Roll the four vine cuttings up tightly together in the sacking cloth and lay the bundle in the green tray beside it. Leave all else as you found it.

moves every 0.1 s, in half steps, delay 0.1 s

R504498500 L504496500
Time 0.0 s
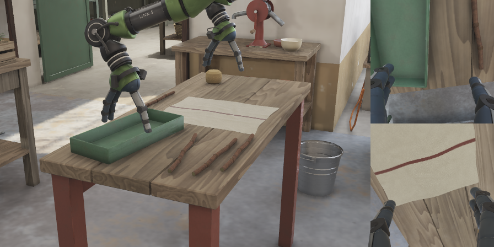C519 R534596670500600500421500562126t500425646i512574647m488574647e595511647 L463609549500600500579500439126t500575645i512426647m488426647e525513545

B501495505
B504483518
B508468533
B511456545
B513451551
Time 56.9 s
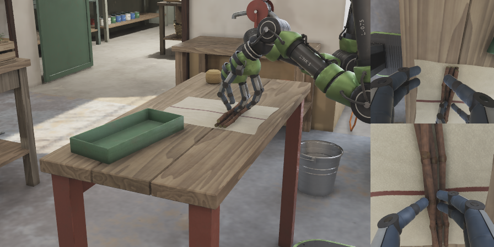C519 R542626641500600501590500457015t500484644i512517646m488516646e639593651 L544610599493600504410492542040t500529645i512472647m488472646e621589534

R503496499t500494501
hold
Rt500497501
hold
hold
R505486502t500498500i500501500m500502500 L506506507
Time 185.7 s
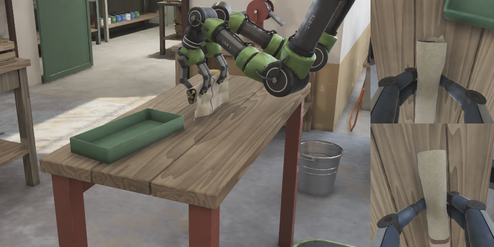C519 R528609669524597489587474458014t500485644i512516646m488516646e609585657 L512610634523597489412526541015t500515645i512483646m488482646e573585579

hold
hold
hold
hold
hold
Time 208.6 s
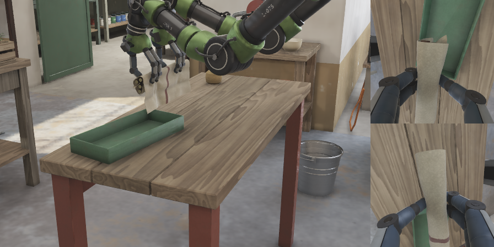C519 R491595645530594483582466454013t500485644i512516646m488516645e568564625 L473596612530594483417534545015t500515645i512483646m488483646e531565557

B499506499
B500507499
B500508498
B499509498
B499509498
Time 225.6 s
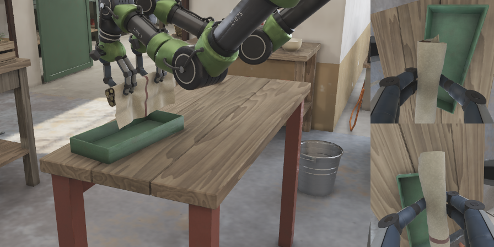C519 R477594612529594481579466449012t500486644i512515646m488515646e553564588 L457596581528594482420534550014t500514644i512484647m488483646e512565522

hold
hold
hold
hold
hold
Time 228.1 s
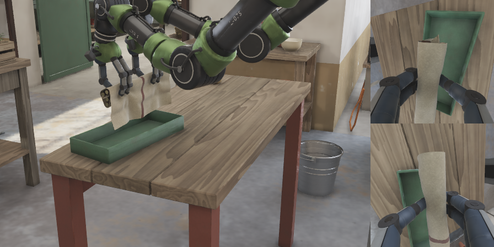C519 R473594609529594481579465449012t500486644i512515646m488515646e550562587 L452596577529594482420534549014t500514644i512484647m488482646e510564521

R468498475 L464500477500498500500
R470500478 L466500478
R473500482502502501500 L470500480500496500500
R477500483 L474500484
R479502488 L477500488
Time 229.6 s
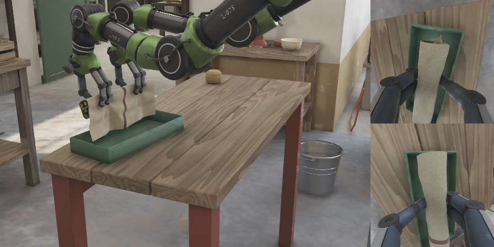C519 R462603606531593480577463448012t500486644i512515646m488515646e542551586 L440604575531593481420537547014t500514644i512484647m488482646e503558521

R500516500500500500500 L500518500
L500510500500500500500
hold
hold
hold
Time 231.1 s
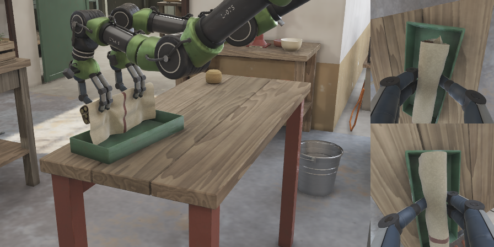C519 R462605606531593479577463448012t500486644i512515646m488515646e542551586 L440606575532593481420537547014t500514644i512484647m488482647e503558521

hold
hold
hold
hold
hold
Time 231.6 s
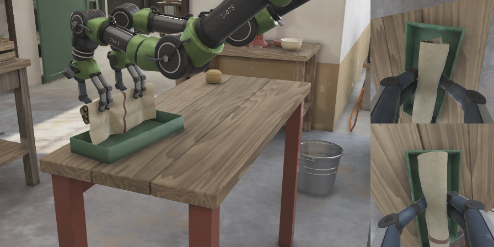C519 R462605606531593479577463448012t500486644i512515646m488515646e542551586 L440606575532593481420537547014t500514644i512484647m488482647e503558521

hold
hold
hold
hold
hold
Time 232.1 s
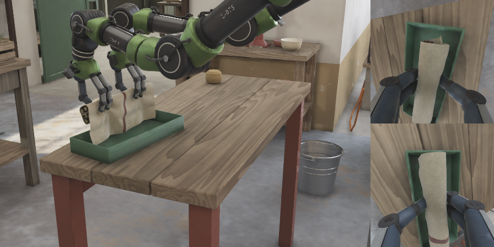C519 R462605606531593479577463448012t500486644i512515646m488515646e542551586 L440606575532593481420537547014t500514644i512484647m488482647e503558521

hold
hold
hold
hold
hold
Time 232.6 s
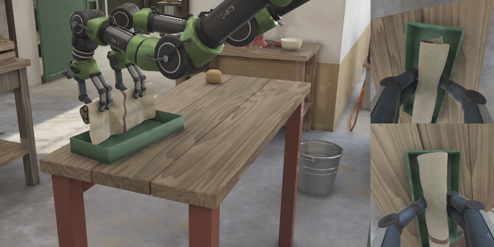C519 R462605606531593480577463448012t500486644i512515646m488515646e542551586 L440606575532593481420537547014t500514644i512484647m488482647e503558521

hold
hold
hold
hold
hold
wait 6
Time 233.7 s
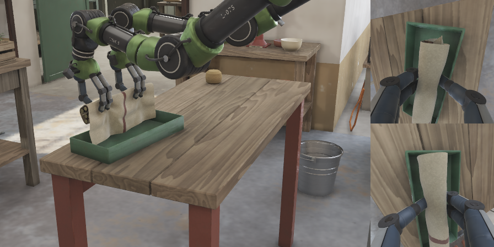C519 R462605606531593480577463448012t500486644i512515646m488515646e542551586 L440606575532593481420537547014t500514644i512484647m488482646e503558521

hold
hold
hold
hold
hold
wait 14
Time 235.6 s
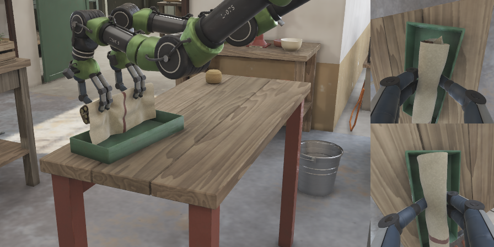C519 R462605606531593480577463448012t500486644i512515646m488515646e542551586 L440606575532593481420537547014t500514644i512484647m488482646e503558521

hold
hold
hold
hold
R498502499 L497500501
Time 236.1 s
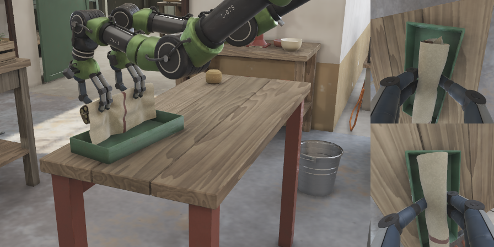C519 R462605606531593480577463448012t500486644i512515646m488515646e542551586 L440606575532593481420537547014t500514644i512484647m488482646e503558521

R494506499 L493502501
R493510497498500499500 L493506501499500497500
R496514494 L498512499
R507516490497500497500 L509514495497500497500
R515516485497500497500 L518516488497500497500
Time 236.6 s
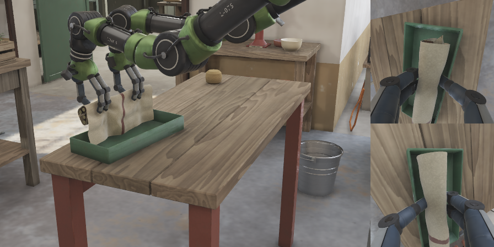C519 R460607606532592479577462448012t500486644i512515646m488515646e540548586 L439608575533592481420538547014t500514644i512484647m488482646e501556521

R523514482496500494500 L524514485496500494500
R526512481496500494500 L527512484496500494500
R528514482496500494500 L527510484496500494500
R525514483496500494500 L527512484496500494500
R524516485496500494500 L524514485496500494500
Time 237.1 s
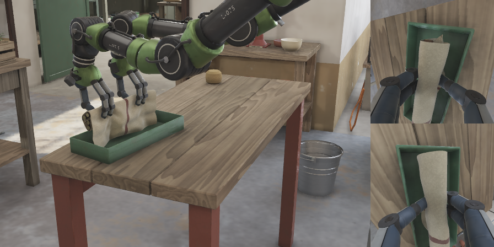C519 R465611602536590476575457449012t500486644i512515646m488515646e542552585 L444612572537590478422543545014t500514644i512484647m488482646e503560520

R524516485496500494500 L521514487496500494500
R521514487496500494500 L518512488
R515510491 L515510491497500497500
R511506496 L510506493
R508502497498500499500
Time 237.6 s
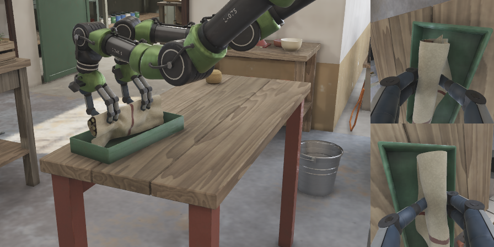C519 R468614600539588474573453450012t500486644i512515646m488515646e544554585 L447614569540589476423546545014t500514644i512484647m488482646e505562519

R505500498
L503498499
hold
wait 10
R506498496501500498500 L505500498501500498500
R509500495499500497500 L509504495499500497500
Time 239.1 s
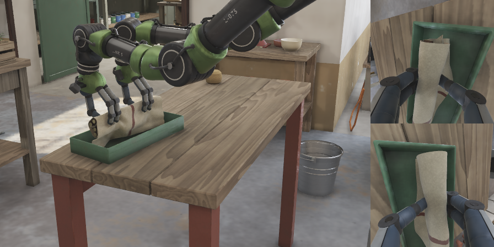C519 R468614600539588474573453451012t500486644i512515646m488515646e544554585 L447615569540588476424547544014t500514644i512484647m488482646e505562519

R515506491 L512510492
R517510490497500497500 L516514489497500497500
R518516488497500497500 L519518487498500495500
R518520488496500494500 L519522487496498494500
R519524487496500494500 L519524487496498494500
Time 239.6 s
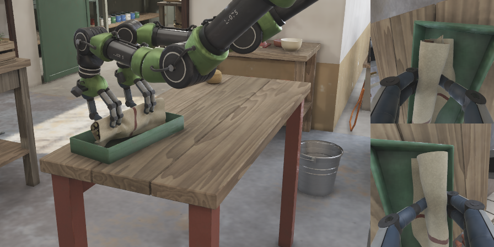C519 R471616598541587473572451451012t500486644i512515646m488515646e545556584 L449617568543587475425549544014t500514644i512484647m488482646e506563518

R519526487496500494500 L518526488496500494500
R518526488496500494500 L518526488496500494500
R518528488 L516526488
R517526490497500497500 L514526489497500497500
R515524491 L513524490
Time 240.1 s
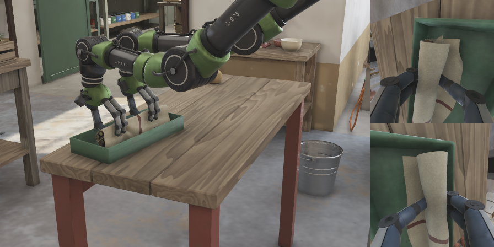C519 R474622596545584470570446453012t500486644i512515646m488515646e546557584 L453623565546584473427553542014t500514644i512484647m488482646e507565517

R511518494 L510520491
R509516495 L509516495
Rt500506498 L506510496
Rm500493498
hold
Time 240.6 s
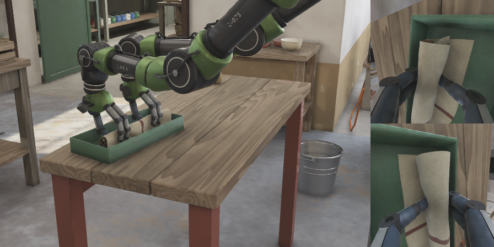C519 R475625595545584470570446453012t500488643i512517646m488517646e546557584 L454626564547584472427554542015t500514644i512483647m488481647e507565516

hold
hold
hold
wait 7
R507506499504500506500 L504502500504500506500
R508504497508500512500t500502500i500494499m500494499 L505498498508500512500t500496499i500506498m500508498
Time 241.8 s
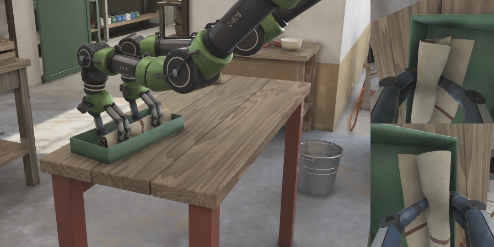C519 R475625595545584470570446453012t500488643i512517646m488517646e546558583 L454626564546584473427554542015t500513644i512483647m488480647e507566516

R511502496515500520500t500496502i500498500m500498500 L508498497514500522500t500502500i500502499m500504499
R511502496519500526500t500491502i500503500m500503500 L508498497517500530500t500508502i500497500m500499500
R509502495523500532500t500490501i500504500 L506500496519500535500t500508501i500496500
R506500496525500537500t500492501i500504500m500503500 L506498496520500538500t500509501i500495500m500497500
R506496496524500535500t500495500i500503500m500503500 L505496498521500536500t500506500
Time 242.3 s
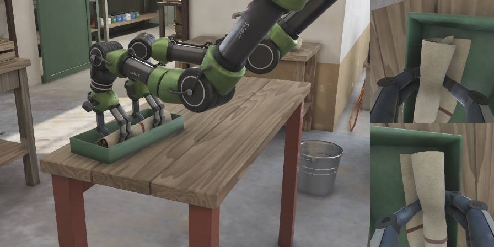C519 R476625595525595483579470447026t500478645i512521646m488520646e559572578 L454626564526595484418530548027t500523645i512479646m488479647e518577508

R505494498521500531500t500496500i500504500m500504500 L504496500520500533500i500496500m500497500
R503496499516500527500t500498500i500503500 L502496501516500527500
R500498504514500522500t500497500i500504500m500504500 L499498502513500521500t500502500i500496500m500497500
R498500505511500514500 L497498503509500515500
R493498506t500496500i500504500m500505500 L493498506t500504500i500496500m500495500
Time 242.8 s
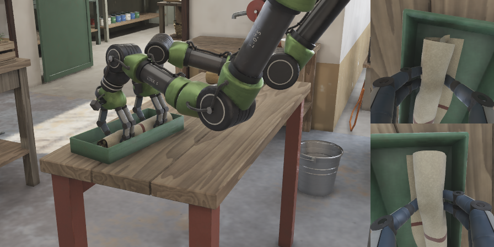C519 R476625595510599493582488444034t500474645i512525646m488525646e569579575 L454626565510599494414512550034t500526645i512475646m488475647e527583502

R490496507503500503500 L491498505
R490494507 L490496507
R491496505m500501500 L491496505
R494498504 L494496504
hold
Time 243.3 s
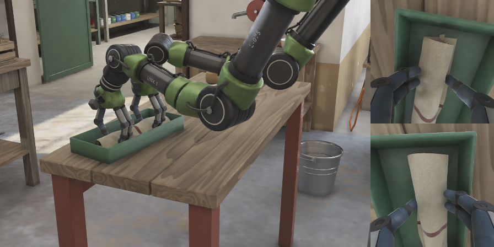C519 R473625596509599494582490444041t500471645i512528646m488529646e568578575 L451626566509599495414510550041t500530645i512472647m488471647e526582503

R499498502
L502498501
R502498501
hold
hold
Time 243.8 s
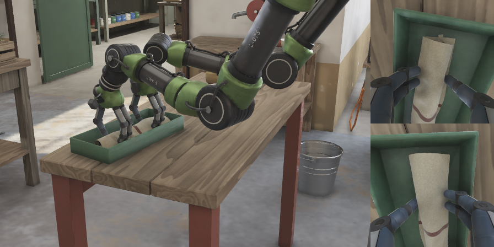C519 R473625597509599494582490444041t500471645i512528646m488529646e567578575 L451626566509599495414510550041t500530645i512472647m488471647e525582503

R499498502501500503500t500496500i500504500m500503500 L499494502501500503500t500503500i500496500m500497500
R494494504503500503500i500505500m500504500 L496488505502500505500t500504500i500495500m500496500
R496480505504500506500t500492500i500508500m500508500 L496474505504500506500t500508500i500492500m500492500
R497466501505500509500 L498464504505500509500
R503452499505500509500 L502452501505500509500
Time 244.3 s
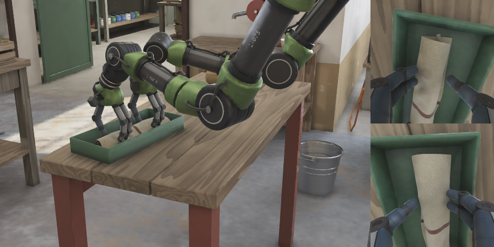C519 R472622597506600496583493444054t500464645i512535647m488535646e568578575 L450622567506600496414507550054t500536645i512465647m488465647e526582503

R503446497505500509500 L505448498505500509500
R505442498506500507500 L506444496506500507500
R506442496506500507500 L504444495504500506500i500499500
R506442496 L504442495502500505500
R506442496 L504442495
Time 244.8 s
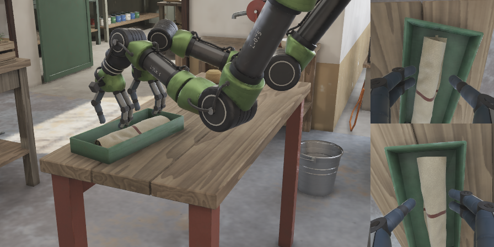C519 R473611597500600500583500444057t500462645i512536646m488537646e569579574 L451611567500600500414501550057t500538645i512463646m488463647e527583502

R506446496 L506446496
R508450497 L506450496
R506460496 L506458496
R505468498 L506466496
R505480498 L505478498
